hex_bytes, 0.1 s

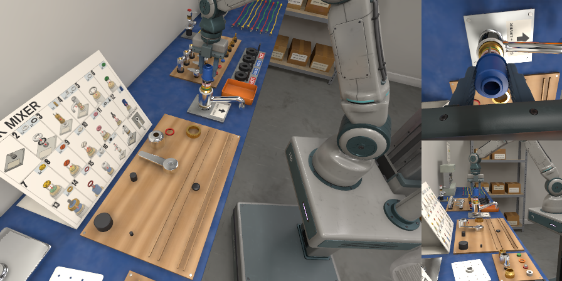R 31 477 752, 0 100 0, 95 0 -32, 38. Camera 641, 6 75 66, 100 -9 0

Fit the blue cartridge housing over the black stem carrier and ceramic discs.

8097F081C800800800BDD
